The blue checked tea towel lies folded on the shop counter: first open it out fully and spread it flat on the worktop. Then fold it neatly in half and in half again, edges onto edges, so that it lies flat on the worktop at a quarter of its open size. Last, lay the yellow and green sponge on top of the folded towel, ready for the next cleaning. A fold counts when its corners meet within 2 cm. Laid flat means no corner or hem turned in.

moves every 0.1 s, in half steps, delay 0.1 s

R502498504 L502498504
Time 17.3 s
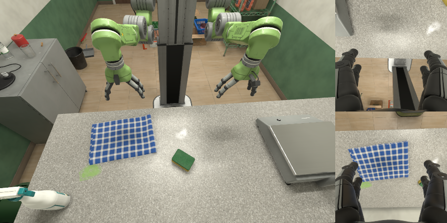C554 R459621358500600500600500508126t518426647i518574647m482574647r482426647e467586430 L577621362500600500400500492126t518574647i518426647m482426647r482574647e574584435

R502504504 L502504504
R501516502e500520496 L501516502e500520496
R499534503e500536496 L499534503e500536496
R499548503e500550496 L499550503e500550496
R501550502e500552496 L501550502e501550497
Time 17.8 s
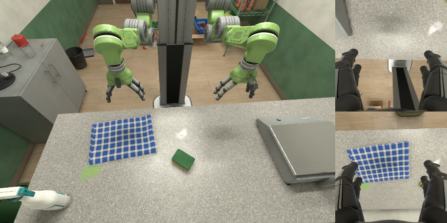C554 R459626358500600500600500508126t518426647i518574647m482574647r482426647e467590430 L577626362500600500400500492126t518574647i518426647m482426647r482574647e574588435

R502548504e500550496 L502548504e501548497
R502544504e501546497 L502542504e501546497
R502540504e500542496 L500540504e500544496
R502528504e499534494 L500530504e501534493
R502512504e497518495 Le501518493
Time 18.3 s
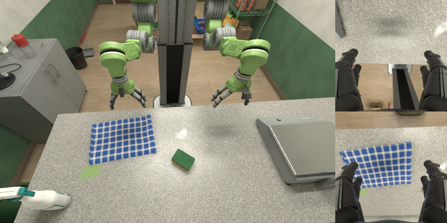C554 R459638358500600500600500508126t518426647i518574647m482574647r482426647e467602430 L577638362500600500400500492126t518574647i518426647m482426647r482574647e574601435

R499502503e500504496 L501502502
hold
hold
hold
R527498487493504503500t500503500i500498500m500498500r500502500 L504494505497480499500t500497500i500503500m500503500r500497500
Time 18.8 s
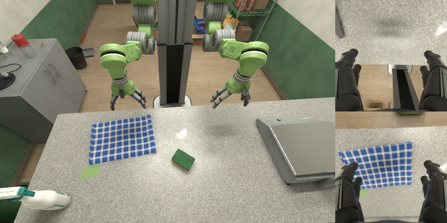C554 R459639358500600500600500508126t518426647i518574647m482574647r482426647e467604430 L577639362500600500400500492126t518574647i518426647m482426647r482574647e574603435

R554498470484510508500t500507502i500489503m500489503r500511503 L507488506496460500500t500492500i500509500m500509500r500491500
R581504455477516508500t500502500i500498500m500498500r500502500 L515490508494444501500t500488500i500512500m500512500r500488500
R594512447473518508500t500508502i500488503m500488503r500512503e551548481 L521496512492434502500t500489500i500511500m500511500r500489500e505510502
R601520442469518510500t500516503i500476504m500476504r500524504 L524504513492428502500t500492500i500511500m500511500r500489500
R603522441468518508500t500498499i500504498m500504498r500496498 L524508513492426502500t500494500i500511500m500511500r500489500
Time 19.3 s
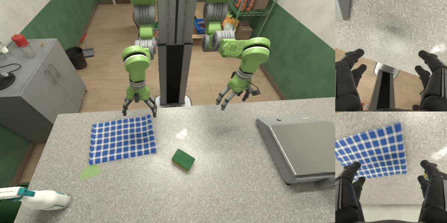C554 R473640349494599487600506498120t518431648i518567648m482567648r482433648e475613427 L580638363500600496410499456108t518562647i518438647m482438647r482562647e575605437

R601524442468518506500 L522510514492426502500t500495500i500511500m500511500r500489500
R598528441468518506500 L519512513491428504500t500495500i500511500m500511500r500489500
R596530441467518505500 L519514511491428504500t500493500i500511500m500511500r500489500
R599530442465516505500e558530492 L519516511492428506500t500492500i500511500m500511500r500489500e504518503
R599532442464516504500i500501500m500501500r500499500 L516518510490428507500t500491500i500512500m500512500r500488500
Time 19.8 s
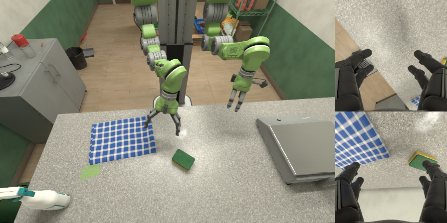C554 R501648331482590460597510477125t518429647i518571646m482571646r482429646e490625422 L586641365503599489462490408080t518552647i518455647m482455647r482545647e576614440

R597534443466514503500 L513520509488428508500t500491500i500512500m500512500r500488500
R596538441465514501500e532508494 L511522508489428510500t500491500i500512500m500512500r500488500e504540509
R591542444465514501500 L508522507492430511500t500492500i500505500m500505500r500495500
R574544454470512501500e532494494 L505518506493440508500t500489500i500505500m500505500r500495500e501520511
R552536469476508500500 L502514504494456507500i500501500m500501500r500499500
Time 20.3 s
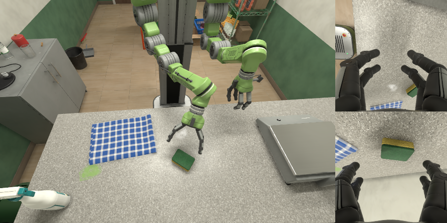C554 R526658315472575440592504462126t518429647i518571647m482571647r482429647e505627420 L589647367504598482525482405052t518538647i518470647m482470647r482530647e577623444

R524524486 L497506504495476504500t500492498i500515496m500515496r500485496
L497502504t500498500i500501500m500501500r500499500
R495500503497498499500 L496498502500498500500t500495499i500506499m500506499r500494499
L496498502t500498500i500494501m500494501r500506501
R496500502
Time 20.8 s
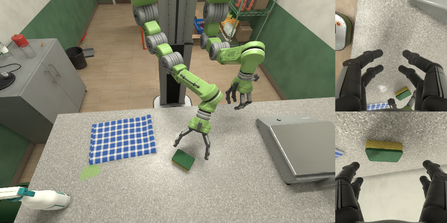C554 R531662312471570434592500460126t518429647i518571647m482571647r482429647e510627420 L590649367505598480540480410038t518530646i518476646m482476646r482524646e577626446

Lt500500501
hold
hold
R495496504 L498496505
hold
hold
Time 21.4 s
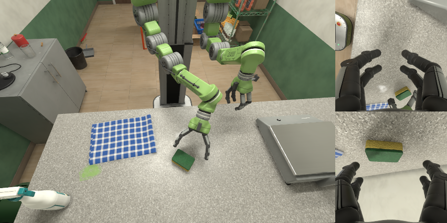C554 R531662312471570434592500460126t518429647i518571647m482571647r482429647e510627420 L590648367504598481540480410039t518528647i518472646m482472646r482528646e577626446

L496498502
hold
R491504495502500499500
R479516488507500497500
R469532481511500495500
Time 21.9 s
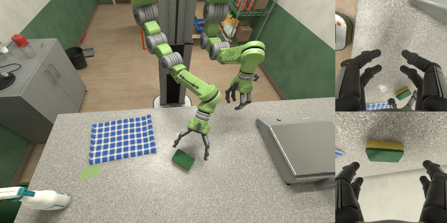C554 R530662311472570435592500460126t518429647i518571647m482571647r482429647e509627420 L590648367504598481540480410039t518528647i518472646m482472646r482528646e577626446

R467550476514500493500
R470554479514500493500
R481546489513500494500
R491530500509500496500
R497510504
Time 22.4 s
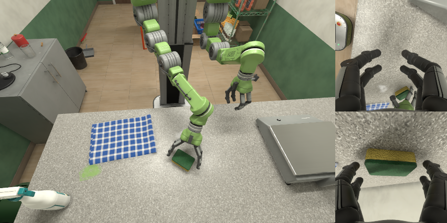C554 R524675306475579444592501460126t518429647i518571647m482571647r482429647e506621412 L589648367505598481540480410039t518528647i518472646m482472646r482528646e577626446

hold
hold
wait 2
Rt500503500i500497500m500497500r500503500
Rt500509500i500491500m500491500r500509500
Rt500512500i500488500m500488500r500512500
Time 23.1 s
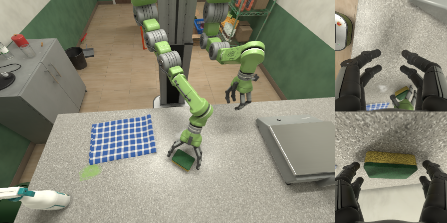C554 R524676306475580445592500460122t518431647i518570647m482570647r482430647e506619411 L589648367505598481540480410039t518528647i518472646m482472646r482528646e577626446

Rt500510500i500489500m500489500r500511500
Rt500507500i500489500m500489500r500511500
Rt500504500i500488500m500488500r500512500
Rt500504500i500489500m500489500r500511500
Rt500506500i500495500m500495500r500505500
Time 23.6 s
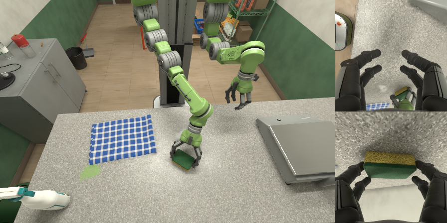C554 R524676306475580445592500460092t518444647i518552647m482551647r482449647e506619411 L589648367504598481540480410039t518528647i518472646m482472646r482528646e577626446

Rt500508500i500495500m500497500r500503500
Rt500499500m500497500r500503500
Rt500503501i500489500m500490500r500510500
Rt500508500i500483499m500484499r500516499
Rt500512500i500481499m500483498r500517498
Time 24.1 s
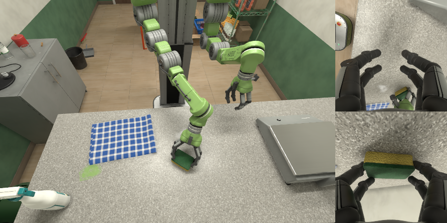C554 R524676306475580445592500460084t518446647i518546647m482543647r482457647e506619411 L590648367504598481540480410039t518528647i518472646m482472646r482528646e577626446

Rt500512499i500484498m500487498r500513498
Ri500488499m500493499r500506499
Ri500492499m500497500r500502500
Rr500499501
Ri500495500m500499501r500498501
Rt500505500i500496500m500500501r500498501
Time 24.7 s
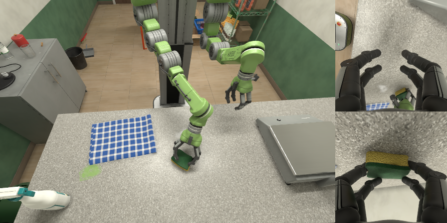C554 R524676306475580445592500460067t518453646i518537646m482531646r482472645e506619411 L590648367504598481540480410039t518528647i518472646m482472646r482528646e577626446

Ri500496500r500498500
Ri500496500m500501500r500498501
hold
Rt500504501i500496500r500498501
Rr500498500
Rt500504500
hold
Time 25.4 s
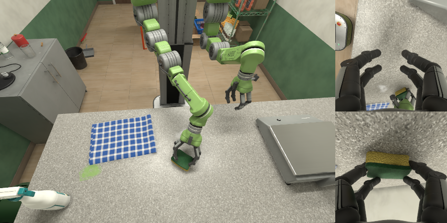C554 R524676306475580445592501460071t518452647i518539647m482534647r482468647e506619411 L590648367504598481540480410039t518528647i518472646m482472646r482528646e577626446

hold
hold
R485470511499502498500m500499500 L499500503496488502500
R472442520499504498500e491514509 L499500503495474504500e499506503
R440430528500506500500i500495499e468538522 L498500505494464507500
R412434535500506500500e457544522 L496500506493458508500e500512504
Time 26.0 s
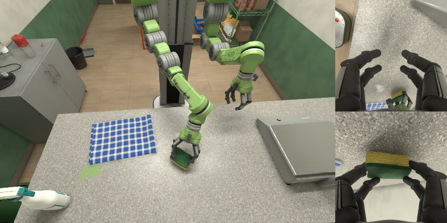C554 R521670308475580445591500459071t518453646i518540647m482533647r482467646e505622413 L590649367505598479548480414039t518528647i518472646m482472646r482528646e577627446

R391452536502506499500e447544523 L497504504491454509500
R382458531500508500500e445528519 L496500502491454509500
R379474530501508502500 L497504504492454511500
R379478530501508502500 L499502503492454511500
R379482528500508500500 L499502503493454512500
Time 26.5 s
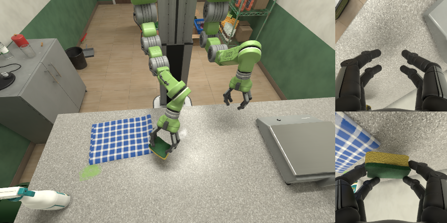C554 R495658315472580446589500454072t518453646i518541647m482533647r482467646e491633420 L589649367506596474579480442039t518528647i518472646m482472646r482528646e577631447

R379486528500508500500 L499502503491456513500
R377490529503508501500 L499502503491454513500
R379494528503508501500 L499502503491454513500
R380498526500508500500 L499500503491456513500
R380500526500508500500 L499502503493458512500
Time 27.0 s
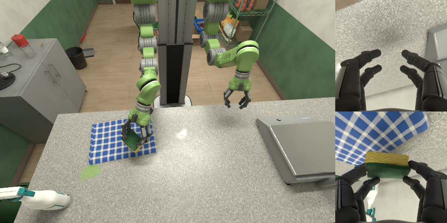C554 R464655322469580449586500449072t518453646i518541647m482533647r482467646e477638424 L589650367507595470597487480039t518528647i518472646m482472646r482528646e577637447

R380502526501508502500 L501502502494464510500
R380504526501508502500 L501502502495472509500
R380506526498508501500 L499500503496484506500
R380510528498506501500
R382514527500506500500
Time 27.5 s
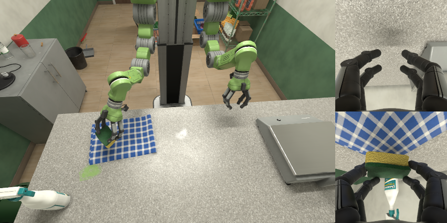C554 R432657328466580451582500443072t518453646i518541647m482533647r482467646e464641427 L589651367508594466599495509039t518528647i518472646m482472646r482528646e577641447

R383516524500508500500
R383518524499508503500
R385524523499508503500
R388532524500506500500
R396540523500506500500
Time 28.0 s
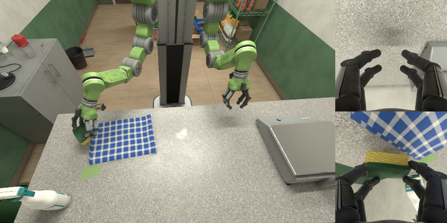C554 R401662334463580453578500438072t518453646i518541647m482533647r482467646e451642430 L589651367508594466599495509039t518528647i518472646m482472646r482528646e577641447

R422548517498506501500
R452548511
R479538508499502503500
R495524504
R504512503
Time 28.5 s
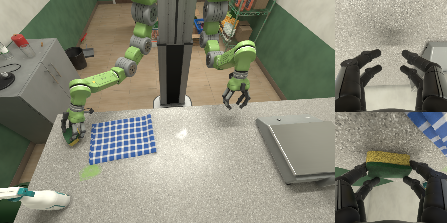C554 R382674337461580454576500435072t518453646i518541647m482533647r482467646e444643431 L589651367508594466599495509039t518528647i518472646m482472646r482528646e577641447

hold
hold
hold
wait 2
R505496502 L505500502
hold
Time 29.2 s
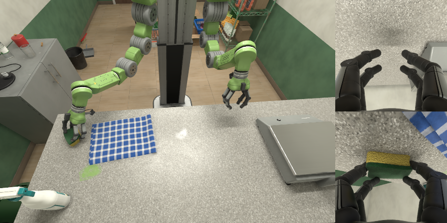C554 R383676337460580454576500435072t518453646i518541647m482533647r482467646e444644432 L589651367508594466599495509039t518528647i518472646m482472646r482528646e577641447

hold
L502498504
hold
Rt500504500
Rt500500501i500500501m500506501r500493501
Rt500491501i500513501m500519501r500480501
Rt500485500i500521500m500528500r500472500
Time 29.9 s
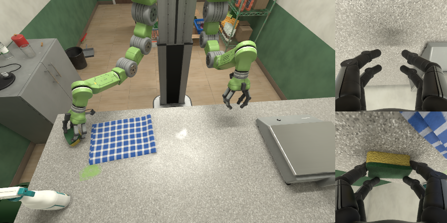C554 R383675337460580454576500435072t518453646i518541647m482533647r482467646e444644432 L589651367508594466599495509039t518528647i518472646m482472646r482528646e577641447

Rt500486499i500520499m500525499r500476499
Ri500514498
Ri500506499
Rt500499500i500501499
Rt500501500i500499500
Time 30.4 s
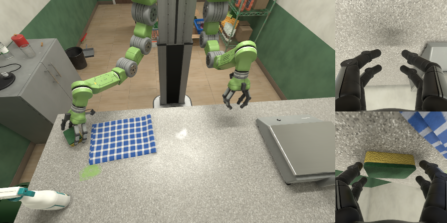C554 R383675337460580454576500435113t518436646i518565647m482563647r482437647e444644432 L589651367508594466599495509039t518528647i518472646m482472646r482528646e577641447

Rr500499500
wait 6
R504494503
R510466511
R518436520
R531430523511484504500
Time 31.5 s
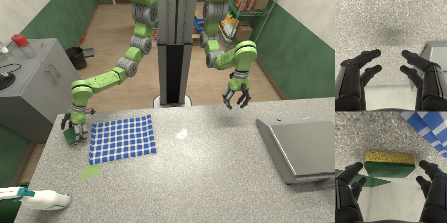C554 R383675337460580454576500435111t518436646i518564646m482563647r482436647e445644432 L589651367508594466599495509039t518528647i518472646m482472646r482528646e577641447

R542438520525466510500
R563452517536448516500
R586460515543436517500
R602470514546428518500
R607478511545426516500
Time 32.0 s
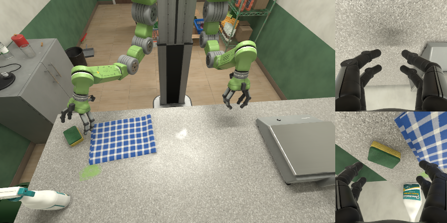C554 R397659343466585460592520465111t518436646i518564646m482564647r482436647e448638431 L589651367508594466599495509039t518528647i518472646m482472646r482528646e577641447

R608488509542424514500
R608496509540422510500
R608502509539420508500
R607504507536420505500
R606508505533420504500
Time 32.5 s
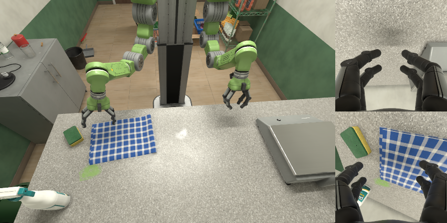C554 R424657345478594474586532539111t518436646i518564646m482564647r482436647e457631429 L590651367508594466599495509039t518528647i518472646m482472646r482528646e577641447

R606512505531420501500
R604516504530418497500
R602522505527418496500
R599530504523418493500e529472486 Le501502497
R593540505521420492500
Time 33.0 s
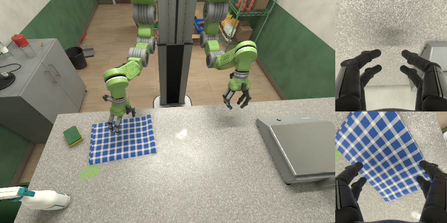C554 R452661346490599489535514593111t518436646i518564647m482564647r482436647e466623426 L590651367508594466599495509039t518528647i518472646m482472646r482528646e577641447

R570542503515430491500
R544546504512446492500
R519528502506470493500
hold
hold
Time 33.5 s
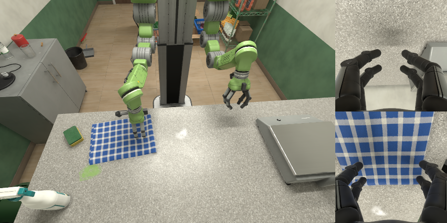C554 R468671347500600500482500598111t518436646i518564647m482564647r482436647e471621424 L590651367508594466599495509039t518528647i518472646m482472646r482528646e577641447

hold
hold
hold
hold
R499500503
hold
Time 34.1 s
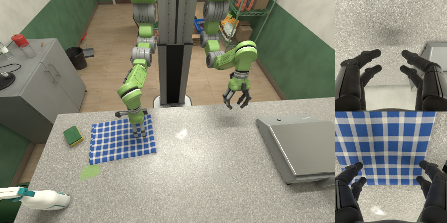C554 R468671347500600500481500598111t518436646i518564647m482564647r482436647e470621424 L590651367508594466599495509039t518528647i518472646m482472646r482528646e577641447

hold
hold
R501514502
R501530502
R499534503
R499526503
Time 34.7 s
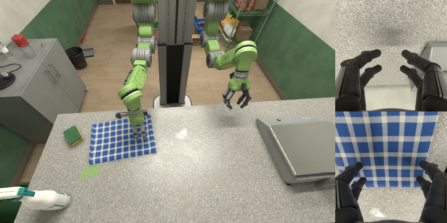C554 R468675347500600500482500598111t518436646i518564647m482564647r482436647e470623424 L590651367508594466599495509039t518528647i518472646m482472646r482528646e577641447

R499518503
R499512503
hold
R501502502
R501500502
